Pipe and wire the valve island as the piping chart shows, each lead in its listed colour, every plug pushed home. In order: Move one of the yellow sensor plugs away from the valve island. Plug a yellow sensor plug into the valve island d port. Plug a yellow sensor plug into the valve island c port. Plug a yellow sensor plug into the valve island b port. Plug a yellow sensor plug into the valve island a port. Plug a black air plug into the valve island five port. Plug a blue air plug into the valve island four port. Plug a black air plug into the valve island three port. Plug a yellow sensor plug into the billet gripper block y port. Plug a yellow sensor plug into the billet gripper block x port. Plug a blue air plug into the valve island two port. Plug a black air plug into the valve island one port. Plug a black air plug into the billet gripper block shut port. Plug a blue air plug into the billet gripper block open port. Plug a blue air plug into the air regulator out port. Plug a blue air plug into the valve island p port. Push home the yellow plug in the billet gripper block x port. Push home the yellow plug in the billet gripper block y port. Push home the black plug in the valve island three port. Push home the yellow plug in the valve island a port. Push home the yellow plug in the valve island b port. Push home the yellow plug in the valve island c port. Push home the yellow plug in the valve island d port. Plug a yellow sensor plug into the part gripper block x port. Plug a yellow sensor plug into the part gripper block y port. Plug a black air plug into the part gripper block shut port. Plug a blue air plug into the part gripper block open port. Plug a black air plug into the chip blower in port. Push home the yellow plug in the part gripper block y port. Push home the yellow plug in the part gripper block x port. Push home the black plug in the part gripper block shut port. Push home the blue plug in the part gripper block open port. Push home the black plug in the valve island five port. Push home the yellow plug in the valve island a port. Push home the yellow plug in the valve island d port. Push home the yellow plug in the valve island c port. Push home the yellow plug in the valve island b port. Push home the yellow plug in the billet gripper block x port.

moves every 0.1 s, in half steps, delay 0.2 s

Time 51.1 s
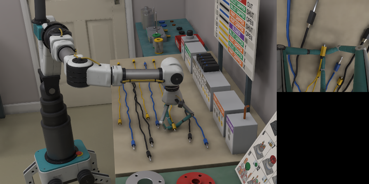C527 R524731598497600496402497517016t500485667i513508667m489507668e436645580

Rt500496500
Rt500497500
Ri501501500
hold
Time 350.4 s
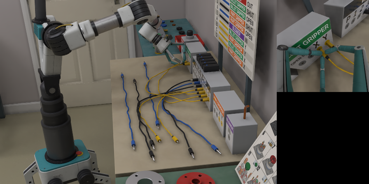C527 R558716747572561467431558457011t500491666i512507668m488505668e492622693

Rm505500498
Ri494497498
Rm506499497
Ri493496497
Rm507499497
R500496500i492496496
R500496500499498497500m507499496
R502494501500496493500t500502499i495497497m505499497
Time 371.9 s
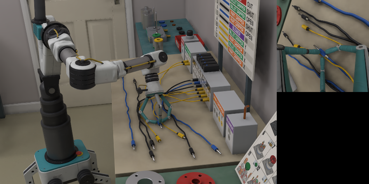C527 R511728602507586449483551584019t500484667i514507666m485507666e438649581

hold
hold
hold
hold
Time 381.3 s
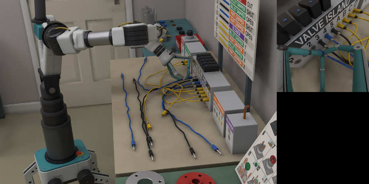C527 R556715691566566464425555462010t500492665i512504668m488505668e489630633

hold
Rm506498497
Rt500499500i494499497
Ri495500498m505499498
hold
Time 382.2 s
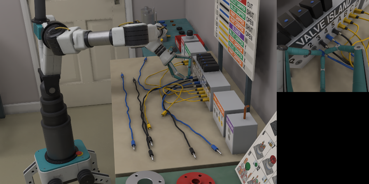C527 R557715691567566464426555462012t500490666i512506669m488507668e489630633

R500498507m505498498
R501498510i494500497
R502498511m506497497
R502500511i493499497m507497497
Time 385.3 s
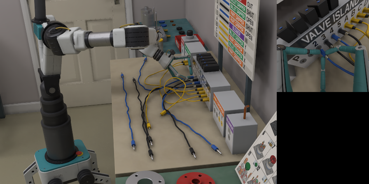C527 R560715695579555471438566458016t500486667i512508666m488508666e490632634

Rt500496504i500502501m500502501
Rt500494506i498502501m501502501
Rt500501501i491497496m509497496
Rt500512493i483491490m516491491
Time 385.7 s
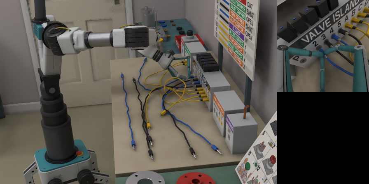C527 R560715695579554471439567458008t500494662i512505666m488505666e489633634

Rt500515490i479489486m520489487
Rt500509494i480491487m519491488
Rt500506497i481491489m518492489
Rt500503499i482492489m517492490
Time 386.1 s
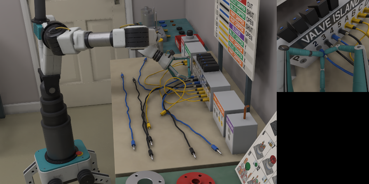C527 R560715695579554471439567458008t500496662i513505667m488505667e489633634

Rt500502501i483493490m516493490
Rt500501501
Ri484494490m515494490
Rt500500502i484494491m514494491
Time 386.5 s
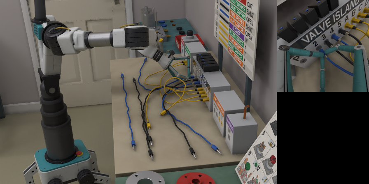C527 R561715695579554471439567458007t500497661i513505667m488505667e489633634

Ri485495491
Rt500500502
Rm514495491
Rt500500501
Rt500500501i486495491
Ri486496492m513495492
hold
R500496500t500506497i479492486m519492486
R500494500t500510494i475489482m524489482
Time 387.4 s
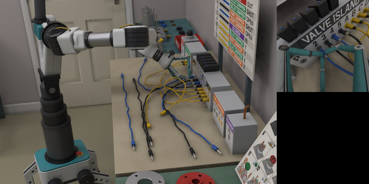C527 R561715695579554471439567458008t500495663i513505667m488505667e489633634

R502494501e500494500
R505494503i474489481
R509494504t500509496
R515494503t500508497m525488482
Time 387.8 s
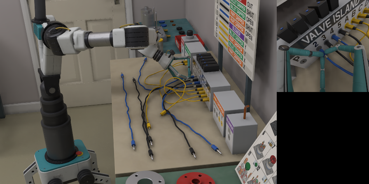C527 R561714694579554471439567458007t500496662i513505667m488505667e489632634

R518494502t500507498
R522494503
R522494503
R522494503t500504499
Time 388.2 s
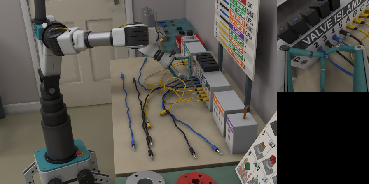C527 R562714695579554471439567458007t500498661i512507667m488507667e490632634

R518494502
hold
hold
Rt500504500m525487480
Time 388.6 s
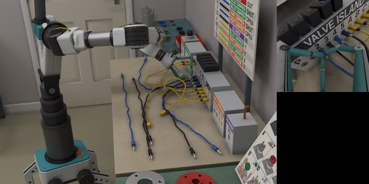C527 R564714695579554471439567458007t500498661i512507667m488507667e490632635

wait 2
R509494501t500503501i473488480
R511494502
R512494501
R513494502
hold
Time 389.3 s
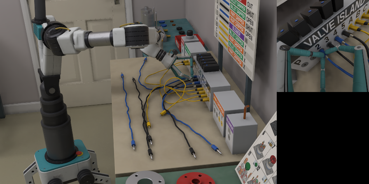C527 R565714695579554471439567458007t500498661i512507667m488507667e490632635

R513494502t500502502i473488479m526487479
hold
Rt500508494i476486483m523486484
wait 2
R506496502
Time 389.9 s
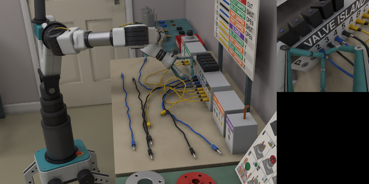C527 R565714695579554471439567458007t500499661i512507667m488507667e490632635

R499496502t500506498m524487483
R494496501
R490496501
R490496501
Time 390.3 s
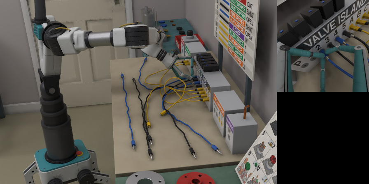C527 R565714695579554471439567458005t500500658i512506667m488506667e490632635

R490496501i475488482
R490496501
hold
hold
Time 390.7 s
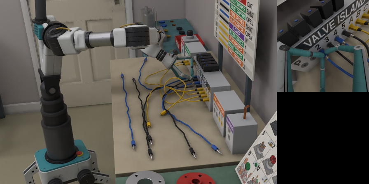C527 R565714695579554471439567458005t500499660i512505668m488505668e490632635

Rt500503500i479492485m520492485
Rt500500502i483494488m517494488
Rt500500501i491497494m509497494
R489494502t500500499i499500500m501500500
R481488504t500500499i501501500m499501500
R467480507t500499499m499501500
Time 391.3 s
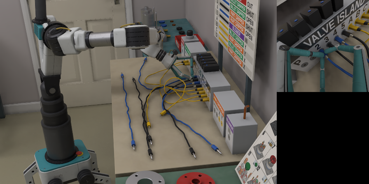C527 R565714695579554471439567458006t500498661i512504669m488505668e490632635

R448464509
R431448509t500494503i502502500m498502500e491474492
R428440507t500487505i505504499m495504499
R436442505t500486506i504504499
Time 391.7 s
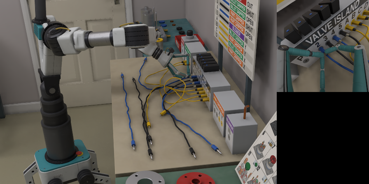C527 R559711696579554471439567458008t500497660i513505669m487505669e489631634

R456460504t500490504m497503499
Rt500495503
hold
hold
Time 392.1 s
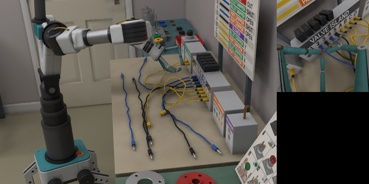C527 R549702697579554471439567458026t500482666i517509668m482510668e488626632

R497496501
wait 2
R494498491500504500500t500498500i501501500m499501500
R491500477502508501500
R484502456505516503500
R477504434509522504500
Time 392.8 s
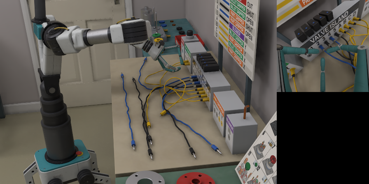C527 R548702696579554471439567458028t500480667i518510668m482510667e488626632

R471504413511530505500
R466506400512534508500e465512431
R466506393513538509500
R464508389513540509500
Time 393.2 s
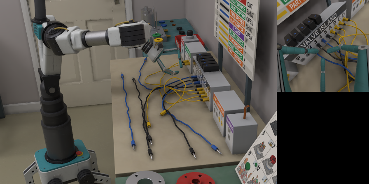C527 R545703685574557464433567469030t500479667i518510668m481511668e485628625

R464506389513540509500
R462508388512540508500
R464506389513540506500
R464506389513540506500e433530424
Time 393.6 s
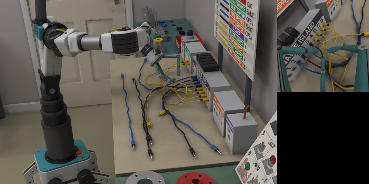C527 R538705665561564454425565491030t500479667i518510668m481511668e477631612

R464504389514538504500e426530424
R464502389515538503500e421530428
R464502389516540501500
R465502390516540501500
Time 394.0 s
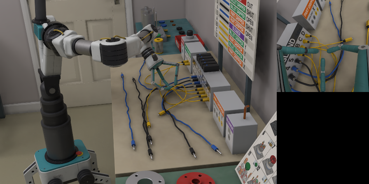C527 R531707644547571447423562514030t500479667i518510668m481511668e466636599

R464500389514540500500
R464500389514538500500
R464498389514538500500
R462500391514538500500
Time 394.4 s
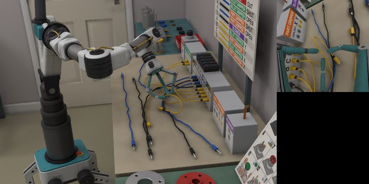C527 R524709624533576445428559538030t500479667i518510668m481511668e451643588

R464502389514540497500
R464506389514540497500e420548475
R465510387513540494500
R466514388514538493500
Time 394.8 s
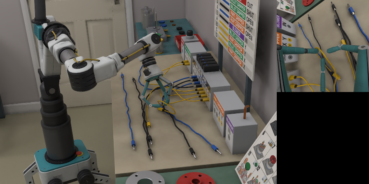C527 R517710605521582446440554559030t500479667i518510668m481511668e435650580

R465516390513538492500
R465514390513538492500e431518488
R464514389513538492500
R462512391513538492500
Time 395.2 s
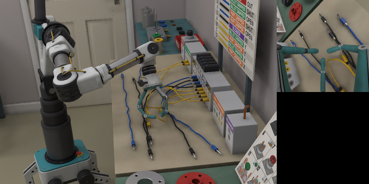C527 R511713585511586450457550576030t500479667i518510668m481511668e422658577

R466512400512536493500
R470510415509530494500
R479506438505522496500e478516500
R485504458504514498500
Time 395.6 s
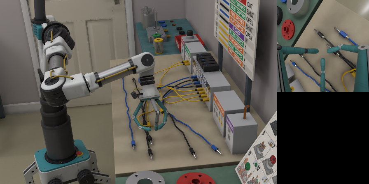C527 R504716566504590456478544587030t500479667i518510668m481511668e412661576

R492498480
R494498491
hold
hold
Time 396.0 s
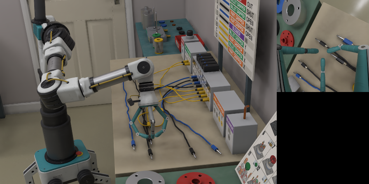C527 R501718557501591459488541590030t500479667i518510668m481511668e409663576

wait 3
R499496502
R501496503
hold
hold
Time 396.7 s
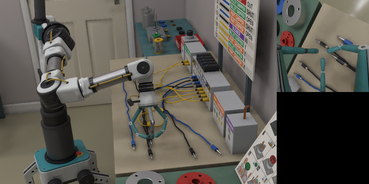C527 R501718557501591458488541590030t500479667i518510668m481511668e408663576

hold
R494502494503502499500
R492508483510500499500
R490518469516500501500
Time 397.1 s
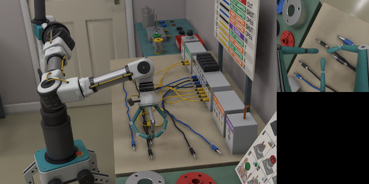C527 R501717557501591458488541590030t500479667i518510668m481511668e409663576

R489526459521498502500t500503500i498499500m502499500
R489530459521500502500t500503498i496498498m503498498
R491530467516500501500t500502500i498499500m502499500
R495528482510500499500t500503499i496498498m504498498e501514503
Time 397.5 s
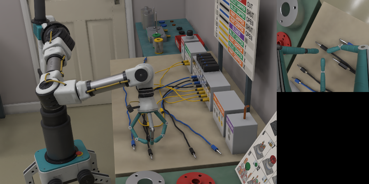C527 R500722552500595467488532594028t500480667i518510668m482510667e407664576

R499526494t500500501i501501501m500500501
R505520503498500499500
R509512504494498498500i502501501
R510504507485498497500
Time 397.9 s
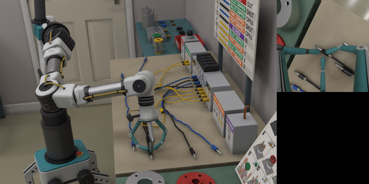C527 R499727549499596473488527596022t500482667i515509667m485509667e406665576

R506500506478496497500
R500498507472496496500
R496498507467496495500
R493502507472498496500e493500500
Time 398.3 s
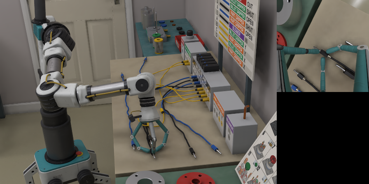C527 R501729549501593464487536593024t500482667i516509667m484509667e407665576

R496504507478498497500
R497506505
R497508501
Ri500502501
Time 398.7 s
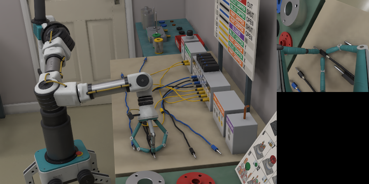C527 R501728549504586450487550585023t500482667i516508667m484508667e405664576

Ri500503502m500503502
Ri500504502m499504502
R498506499498500499500i500505503
Rm499505503
Ri500505503
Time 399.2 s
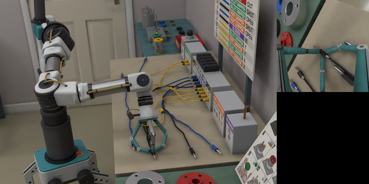C527 R501728549504586449486551585023t500482667i516507666m484507666e405664576

Rt500502500i498503502m502502502
Rt500502499i498501500m502501500
Rt500508496i490497496m510496496
Rt500515491i482492490m518492490
Rm515493491
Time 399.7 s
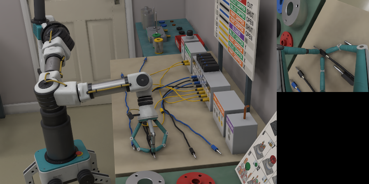C527 R501728549505586449486551585021t500483667i516507666m485507666e405664576

Rt500508497i486494494m512494494
Rt500501502i485495493m513495493
Rt500498504i487496493m512496493
Rt500496505i489498494m510498494
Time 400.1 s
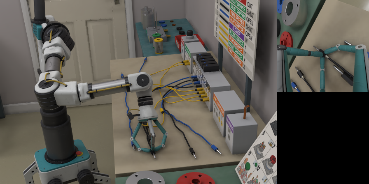C527 R501728549504586449486551585009t500494659i513504665m489504665e405664576

Rt500494507i491500496m508500496
R497504498t500492507i492501496m506501496
R497500498t500492507i493502497m505502497
R497498498
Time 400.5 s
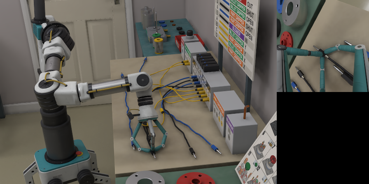C527 R501728549505586448486552585010t500492661i513504666m489504666e405664576

R497492498t500498502i493501496m506500496
R497486501t500504499i490498495m510498495
R497480501t500511494i484494490m516494490
R496474502t500517488i480490487m520489487
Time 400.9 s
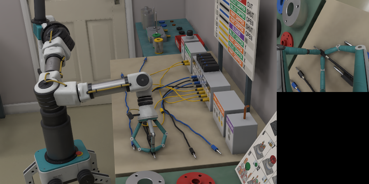C527 R501728549504586448486552585015t500485667i512506665m488506665e405664576

R496468502t500512491i479490486m521489486
R496462502t500505497i479491487m520491487e504500501
R499464502t500498504i480493487m520493486e509500501
R499472502t500499503i484494490m517495489e509500501
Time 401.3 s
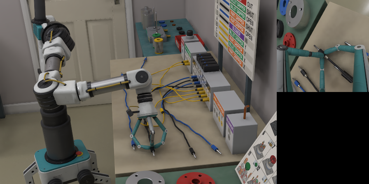C527 R501724549504586449487552585005t500498656i512504665m488503666e405663576

R499484502t500498504i485495491m515497490e507498500
Rt500497505i487496492m514497492e504502501
Rt500496505i488496492m513498492
Rt500495505i489497493m512498492
